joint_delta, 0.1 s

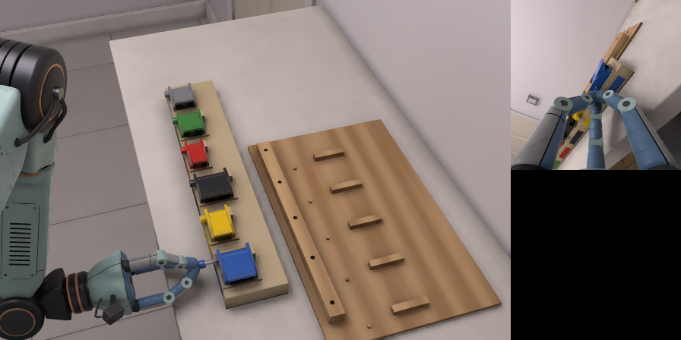R joints -67 66 136 -110 107 21, 296 250 43, 100 3 2, 2 0 -100, 0, tips 0 -6 146, 5 3 147, -5 3 146. Torso joints 280. Base. Camera 281 -265 794, 16 67 -73, 97 -23 0

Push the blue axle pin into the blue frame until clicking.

R516497497483504492532t500523485i471483475m528483476 B500500500
